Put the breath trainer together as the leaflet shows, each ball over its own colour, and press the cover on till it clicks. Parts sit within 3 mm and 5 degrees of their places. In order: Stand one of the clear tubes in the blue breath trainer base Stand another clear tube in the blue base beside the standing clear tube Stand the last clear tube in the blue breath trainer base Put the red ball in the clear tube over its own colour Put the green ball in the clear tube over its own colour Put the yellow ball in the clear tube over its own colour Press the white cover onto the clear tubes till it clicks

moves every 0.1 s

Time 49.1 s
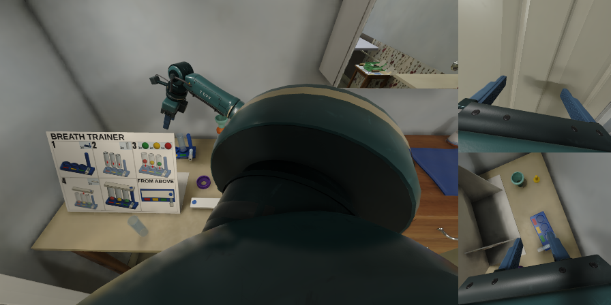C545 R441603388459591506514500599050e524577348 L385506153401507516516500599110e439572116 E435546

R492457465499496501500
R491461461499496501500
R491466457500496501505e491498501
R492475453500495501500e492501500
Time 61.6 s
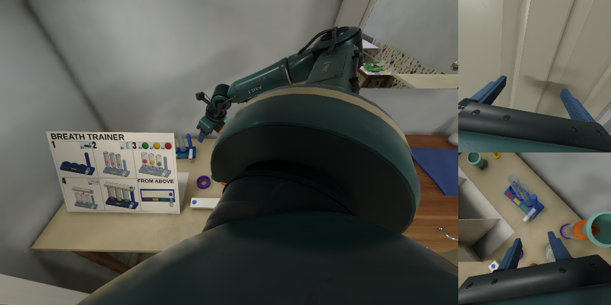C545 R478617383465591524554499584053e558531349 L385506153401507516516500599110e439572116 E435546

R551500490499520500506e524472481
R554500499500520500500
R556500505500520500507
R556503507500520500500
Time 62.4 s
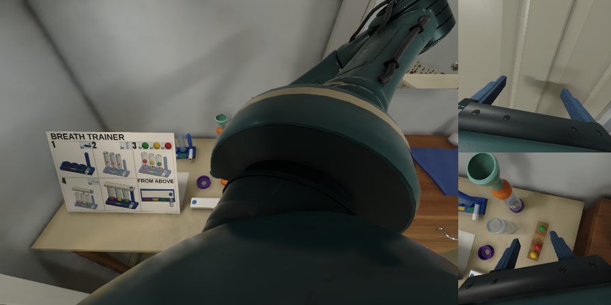C545 R523622383483590539591500540061e573516335 L385506153401507516516500599110e439572116 E435546

R550519493500519500504
R541516492500515500500
R530513493500511500500
R516507496499506499497
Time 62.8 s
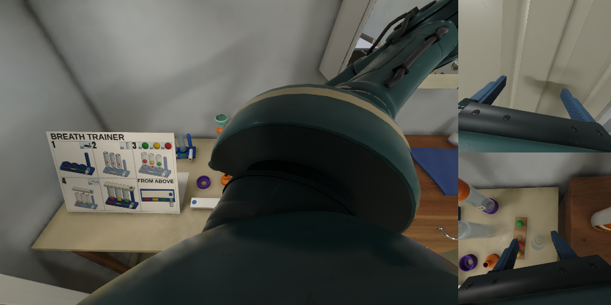C545 R539628381491590542598500521064e580519329 L385506153401507516516500599110e439572116 E435546

hold
R500500500500500500500
hold
R500500500500500500500
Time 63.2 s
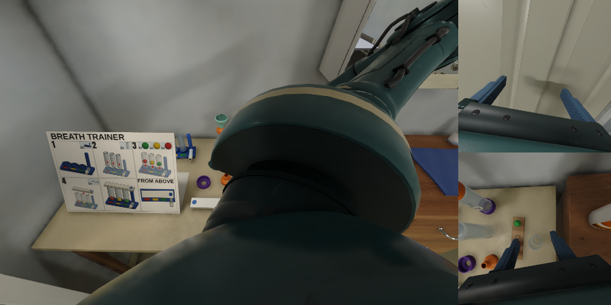C545 R539628381491590542598500521062e580519329 L385506153401507516516500599110e439572116 E435546

hold
hold
R499509500
R498518499
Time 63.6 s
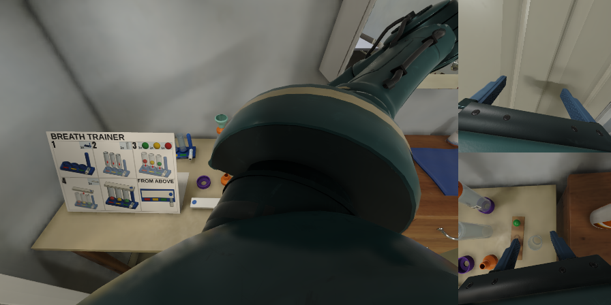C545 R539631381491591541598500521062e580520329 L385506153401507516516500599110e439572116 E435546

R498523499
R499524499500501499500
R500522499
R500518500500500500500
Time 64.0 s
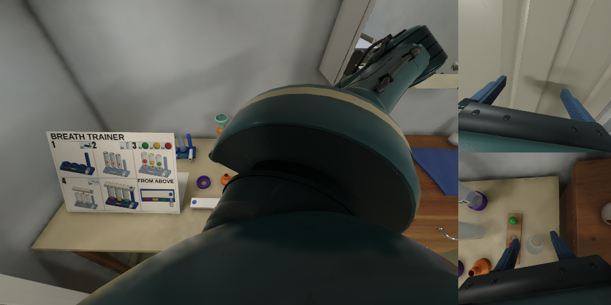C545 R539640380492591542598499520062e579528333 L385506153401507516516500599110e439572116 E435546

R501510500
R500504500
hold
R500500500500500500460
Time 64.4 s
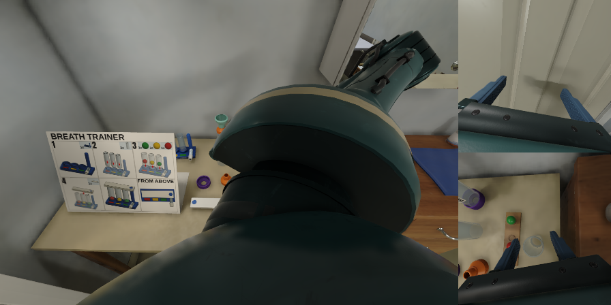C545 R539642380492591541598500520061e579530333 L385506153401507516516500599110e439572116 E435546

R500499500500500500460
R500499500500500500460
R500500500500500500460
R500500500500500500461
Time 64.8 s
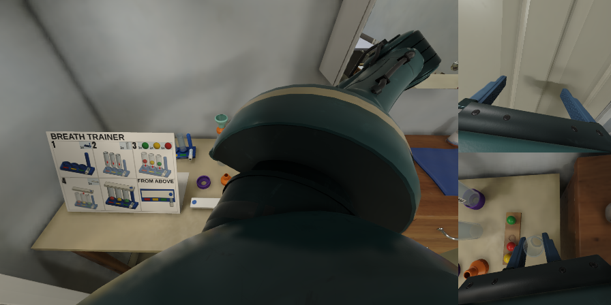C545 R539642380492591542598500520031e579530333 L385506153401507516516500599110e439572116 E435546

hold
hold
hold
R497486500
R491471500500499500500
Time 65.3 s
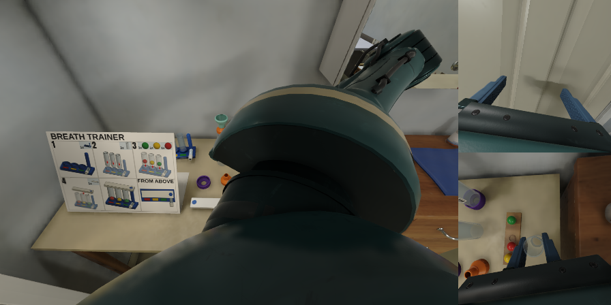C545 R538640380492591542598500520030e579529333 L385506153401507516516500599110e439572116 E435546

R478463500500497500500
R465462501500494501500
R458461502500493501500
R457460502501493501500
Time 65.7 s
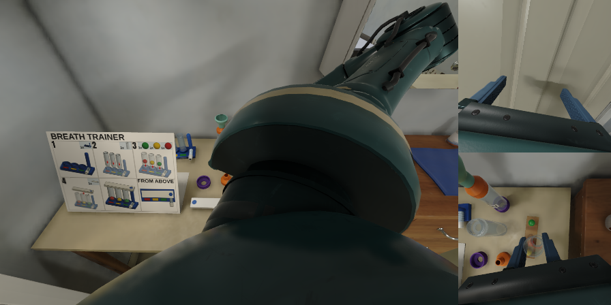C545 R526624380488591541596500527030e578520332 L385506153401507516516500599110e439572116 E435546

R457460502501493501500
R457461503501493501500
R455462504501492501500
R453462504501491501500
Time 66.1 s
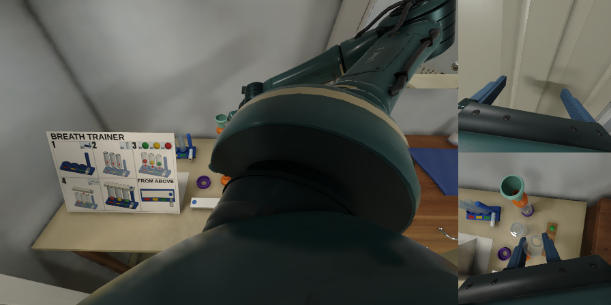C545 R508607381483590541593501537030e576518333 L385506153401507516516500599110e439572116 E435546

R453464503501491501500
R452467503502490501500
R450471505502488500500
R448475506503487499500
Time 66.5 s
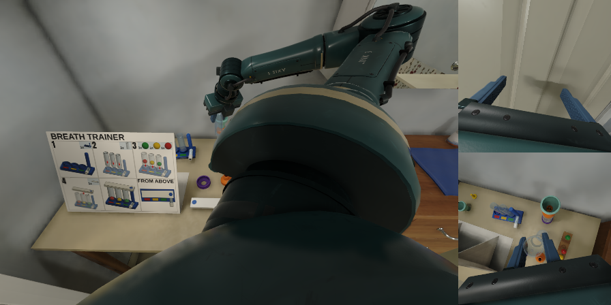C545 R487593383476589539586500551030e570523340 L385506153401507516516500599110e439572116 E435546

R445481508503486499500
R444487510503486499500
R443491513503486499500
R443492515503486500500
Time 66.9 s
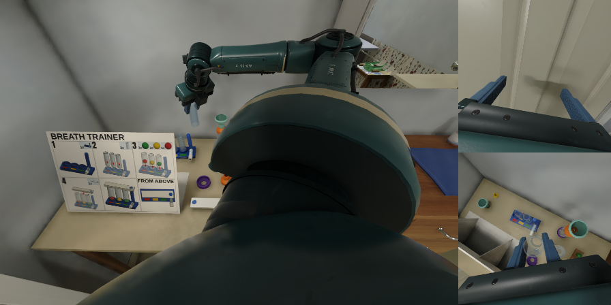C545 R464587386470588537574497567030e554535351 L385506153401507516516500599110e439572116 E435546

R444494516502486500500
R445495516502487500500
R444498517502488500500e446522510
R443501518502488500500e444517506
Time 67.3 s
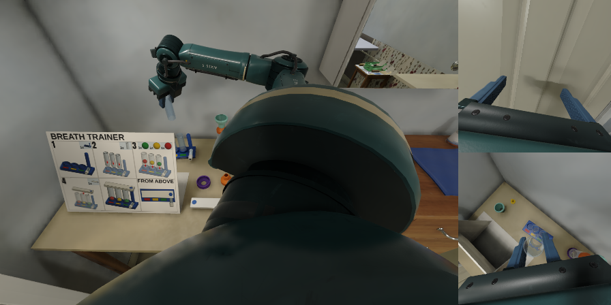C545 R440585393464588532560495580030e533547357 L385506153401507516516500599110e439572116 E435546

R444504517502487499500
R445506515503487499500
R444508511503487500500
R444510508504486500500
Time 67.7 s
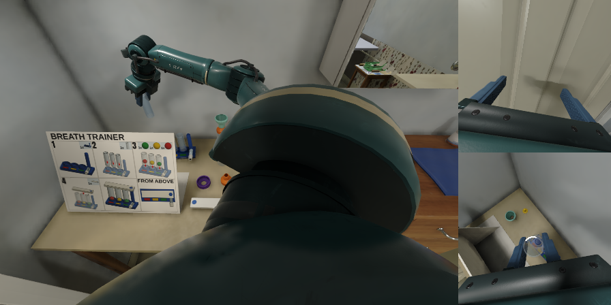C545 R417587399460587527543492590030e508552356 L385506153401507516516500599110e439572116 E435546

R445512504505484499500
R447514499505483498500
R456516492506482498500
R467518488507482498500
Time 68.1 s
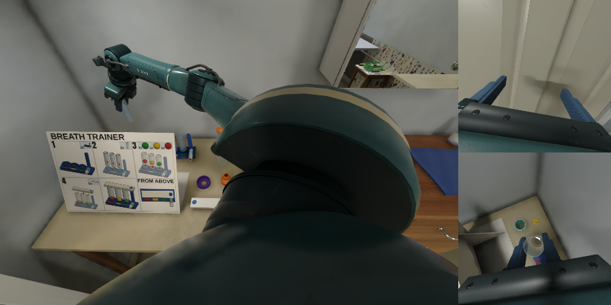C545 R395593397456587521519486597030e485551348 L385506153401507516516500599110e440572116 E435546

R489528488505483497500
R509538491503485497500
R526542498501489498500
R534539501499493498500
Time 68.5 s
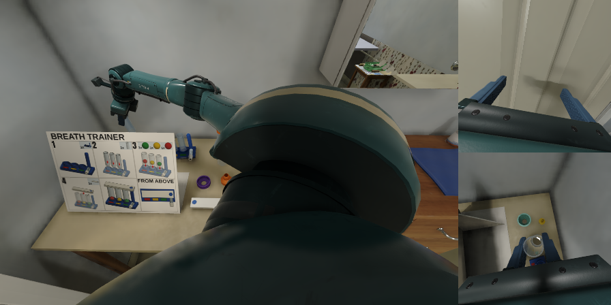C545 R396607393455588516497480598030e486557348 L385506153401507516516500599110e439572116 E435546

R535533503498496499500
R532529504498497499500
R529525505498499499500
R528524504498499499500
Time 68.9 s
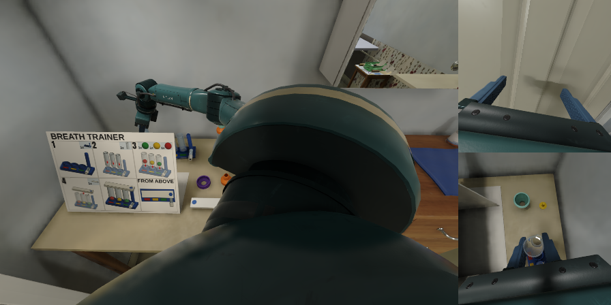C545 R410620395456589512493483598030e499563351 L385506153401507516516500599110e439572116 E435546

R528523504498499499500
R527524504498499499500
R519523503
R511521502499500500500
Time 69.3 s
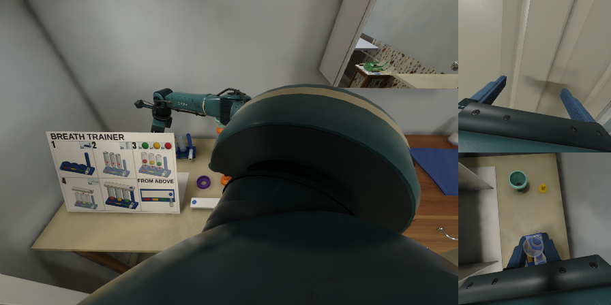C545 R420630397457590510491485599030e506566352 L385506153401507516516500599110e439572116 E435546

R505513500
hold
R501500500
hold
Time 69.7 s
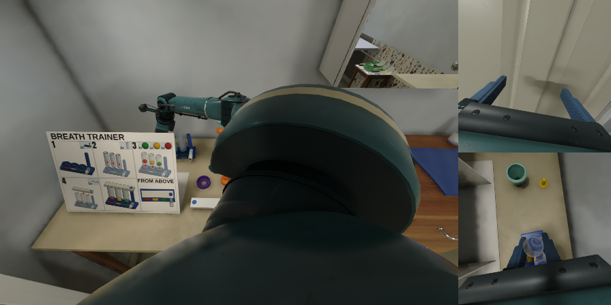C545 R422633397457590509491486599030e506568351 L385506153401507516516500599110e439572116 E435546

hold
hold
R500502500
R501504499
R501506499
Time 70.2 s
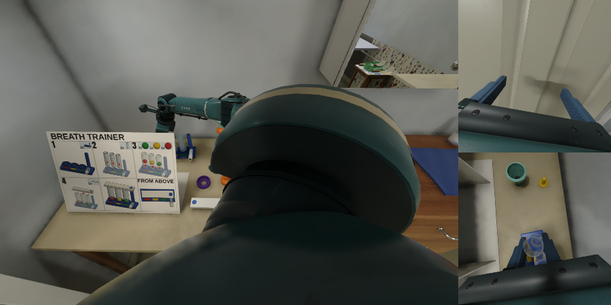C545 R422634397457590509491486599030e506568351 L385506153401507516516500599110e439572116 E435546

R501506499
R501505498
R500503497499500500500
R500503500496500499500
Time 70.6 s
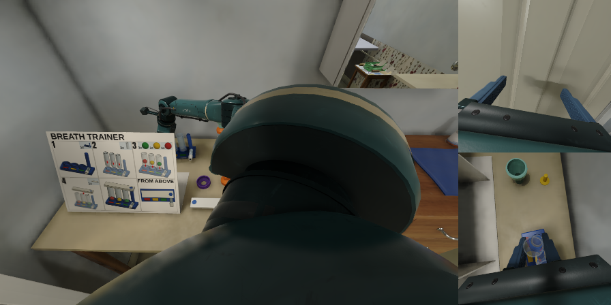C545 R422636396457590509491486599030e507569351 L385506153401507516516500599110e439572116 E435546

R499504504493500499500
R499505507491500499500
R500506505492500500500
R500504502495500500500
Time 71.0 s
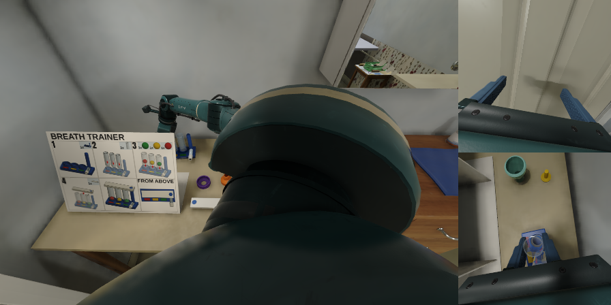C545 R422638398458591498491498600030e497569348 L385506153401507516516500599110e439572116 E435546

hold
hold
hold
R501501500500500500515
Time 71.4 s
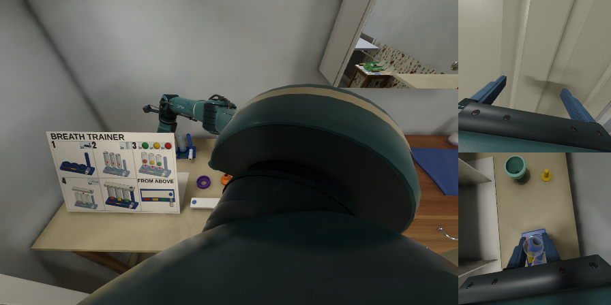C545 R422638398458591497491499600030e495568347 L385506153401507516516500599110e439572116 E435546

hold
hold
hold
hold
hold
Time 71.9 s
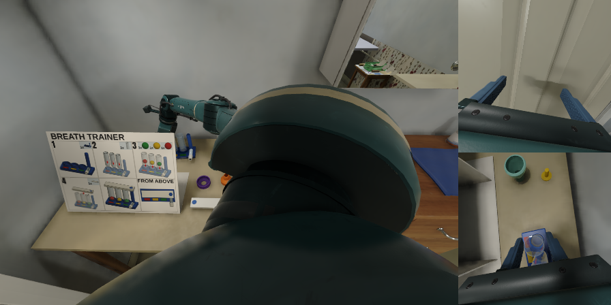C545 R422639398458591497491499600045e495568348 L385506153401507516516500599110e439572116 E435546

R499485500
R500470500500501500500
R507460499500505500500
R516460496499509500500
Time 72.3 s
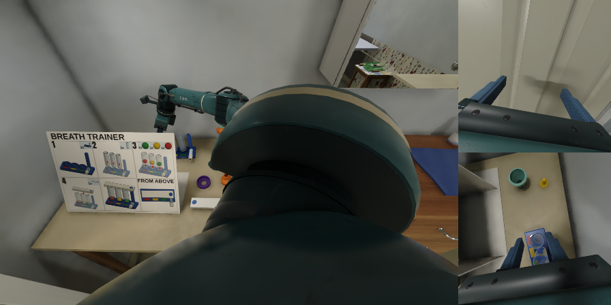C545 R424626398458591499496499600045e503565351 L385506153401507516516500599110e439572116 E435546

R527472493499514500500
R535486490499517499500
R540495487499519499500
R543498485499519500503
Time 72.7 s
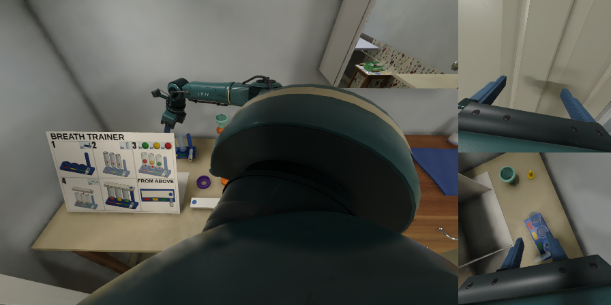C545 R439620394460591509521499598046e525559356 L385506153401507516516500599110e439572116 E435546

R544500483499520500500
R545500484499520500496
R544499485499520500500
R544498486499519499500
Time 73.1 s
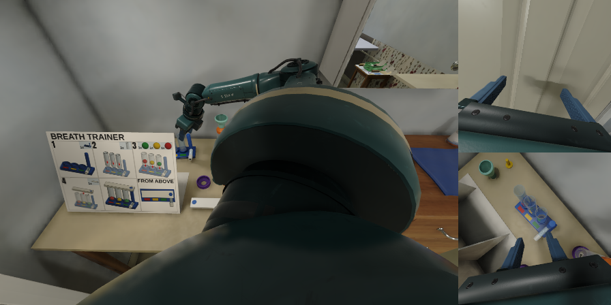C545 R457619387464591520548500588044e544548355 L385506153401507516516500599110e439572116 E435546

R544497486499519499500
R544498486499520499500
R544498485499520500500
R545499484498520500500
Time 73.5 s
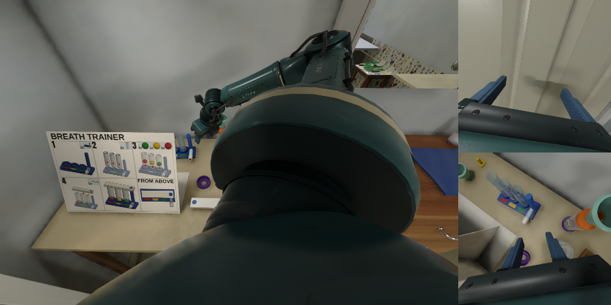C545 R476618381471591528571500571044e555533351 L385506153401507516516500599110e439572116 E435546

R545501484498520499503
R545505485499520499500
R545509486499520499500
R544514488499520500496
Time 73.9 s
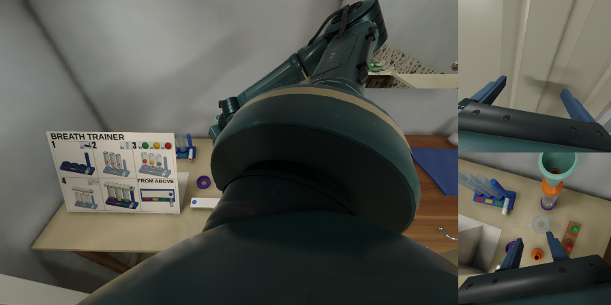C545 R495621375481592534588500548047e560521346 L385506153401507516516500599110e439572116 E435546

R541520491499520500500
R538525494499520500500
R535529499499520499500
R532532502499519499500
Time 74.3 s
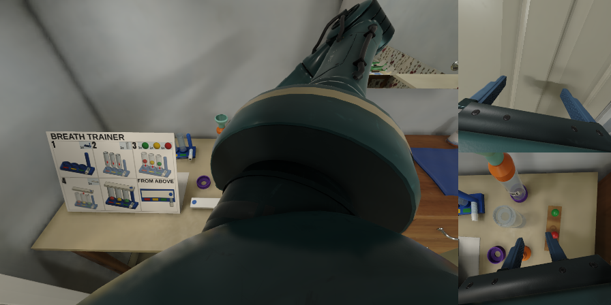C545 R511632374492593537598501521043e562521346 L385506153401507516516500599110e439572116 E435546

R530534504500519499500
R527533505500519499503
R522528504500515499500
R516520502500511500496
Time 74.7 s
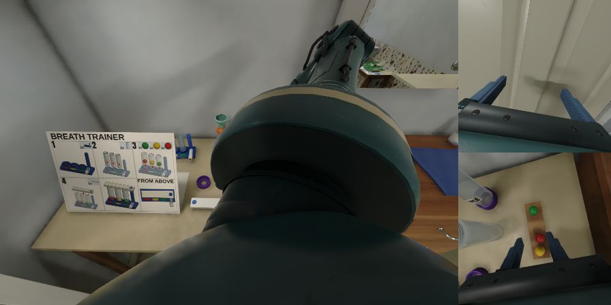C545 R521645376501593538600500497046e559529348 L385506153401507516516500599110e439572116 E435546

R509510500500506500500
R503503500
hold
R500500500
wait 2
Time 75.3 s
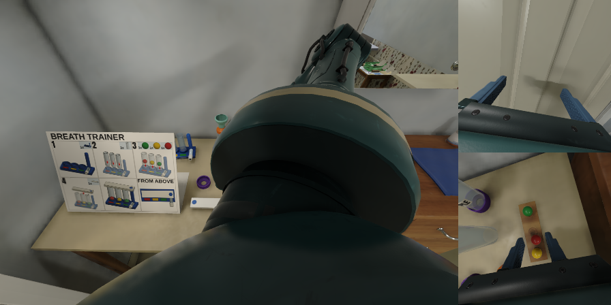C545 R523646376502593538600500494042e559530349 L385506153401507516516500599110e439572116 E435546

R500509500
R501517501
R500520502
R500517502
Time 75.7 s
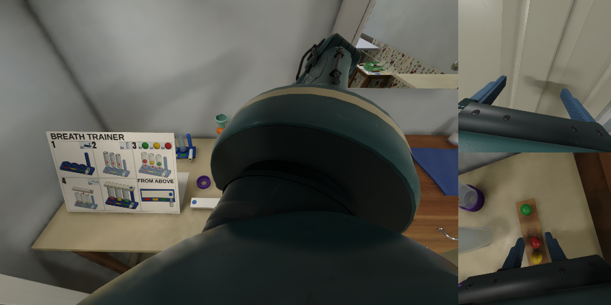C545 R522653376502593537600500494042e557535350 L385506153401507516516500599110e439572116 E435546

R499510501
R500503500
R499500500500499500500
R500500500500499500460
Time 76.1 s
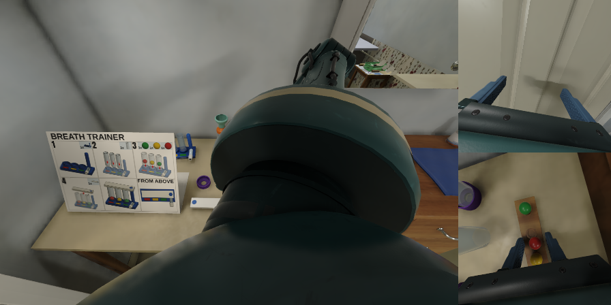C545 R522654377502593537600500495042e556537351 L385506153401507516516500599110e439572116 E435546

R500500500500500500460
R500500500500500500460
hold
hold
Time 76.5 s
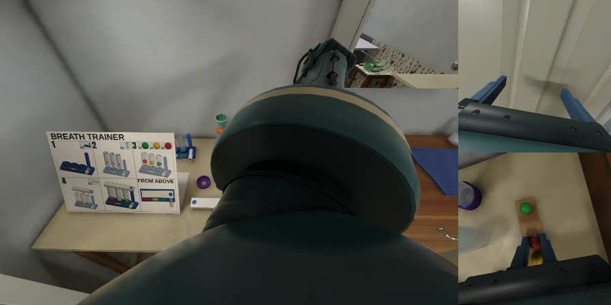C545 R522654376502593537600500495022e556537351 L385506153401507516516500599110e439572116 E435546

hold
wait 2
R497487500500499499500
R491474498500497497500
R480467491500493495500
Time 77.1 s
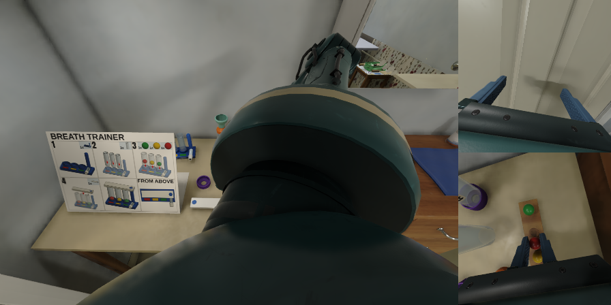C545 R521649376503593538600498496021e557534350 L385506153401507516516500599110e439572116 E435546

R470467484500488495500
R465465483499485499500
R464462485498485504500
R464462493498485507500
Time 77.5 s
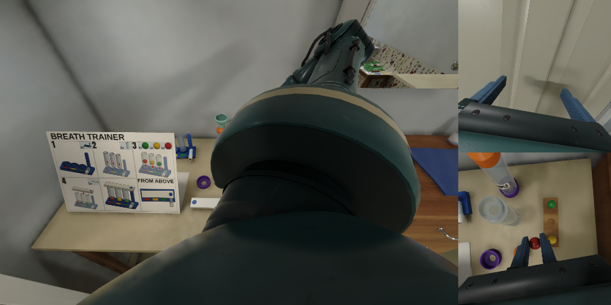C545 R507634370498593537599496516021e560528348 L385506153401507516516500599110e439572116 E435546

R462464503499484509500
R462469518499484510500e507491494
R464472529499484511500e505495496
R469475537500485512500e502497498
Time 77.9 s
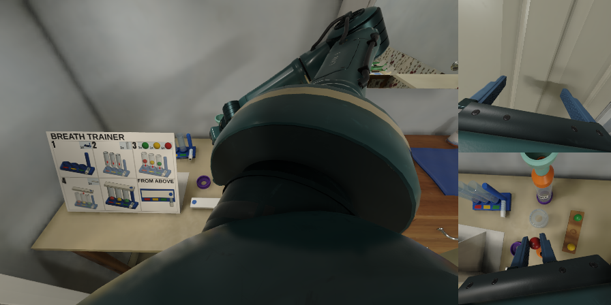C545 R492621375477592532592510538021e563524346 L385506153401507516516500599110e439572116 E435546

R472475540502485512500
R472473536504485511500
R469472527506485510500
R460480519507485506500
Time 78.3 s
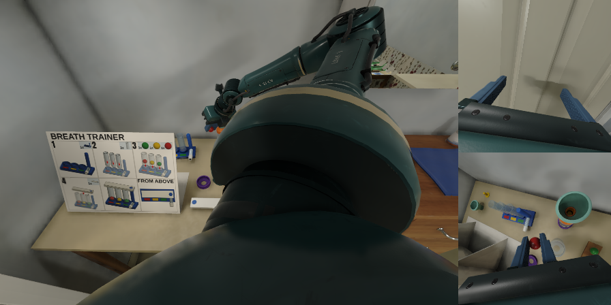C545 R479609389456585529579522557021e562524346 L385506153401507516516500599110e439572116 E435546

R451491514506486502500
R447504510505488498500
R447511508505490495500
R449515506504491494500
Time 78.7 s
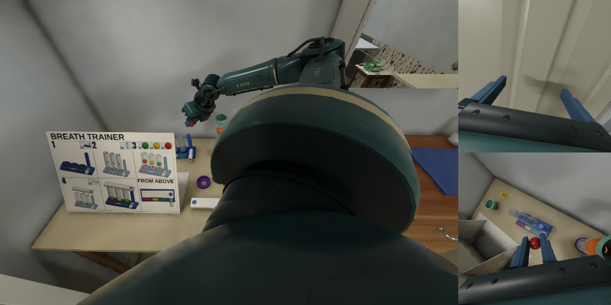C545 R458609394452584527568516572021e551539353 L385506153401507516516500599110e439572116 E435546

R450517506504492494500
R450519507504493493500
R451519508503494493500e445534503
R451520509503494493500e441526499
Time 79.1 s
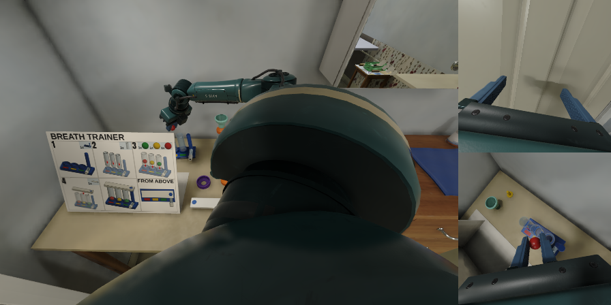C545 R437617397457587525560507580021e530556356 L385506153401507516516500599110e439572116 E435546

R454520509503494493500
R468521506502496495500
R482520503502498497500
R495513502
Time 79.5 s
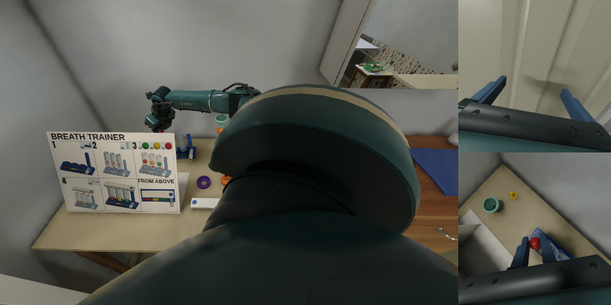C545 R423626399462589525555500583021e511564354 L385506153401507516516500599110e440572116 E435546

R499505501
hold
hold
R500500501
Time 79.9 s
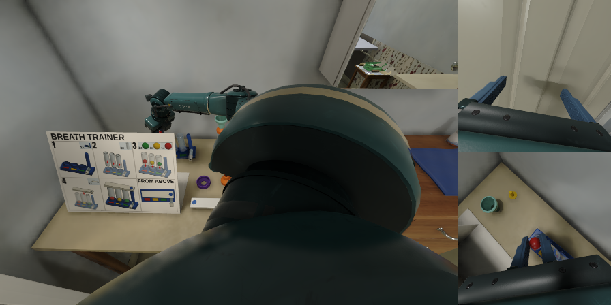C545 R422627399463589526555499583021e510564353 L385506153401507516516500599110e439572116 E435546

R499500502
hold
hold
hold
R500500500500500500515
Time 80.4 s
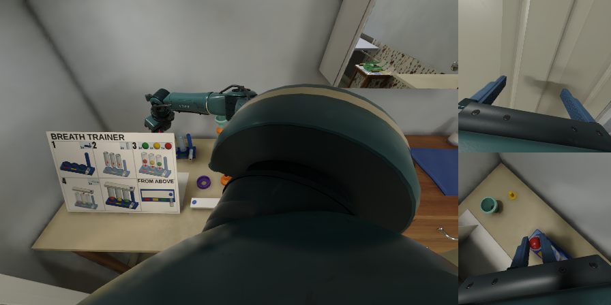C545 R422627400463589525555499583021e509564353 L385506153401507516516500599110e439572116 E435546

hold
hold
hold
hold
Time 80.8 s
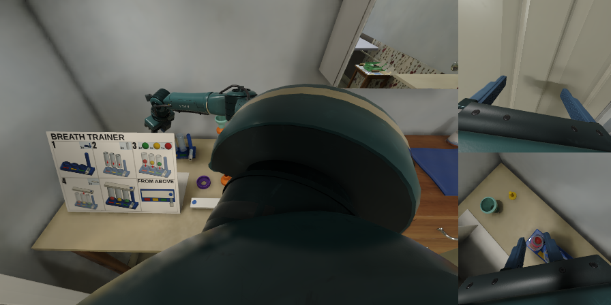C545 R422627400463589525555499583036e509564353 L385506153401507516516500599110e439572116 E435546

hold
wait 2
R507490497500502500500
R517481495499504500500
R534482492499507500500
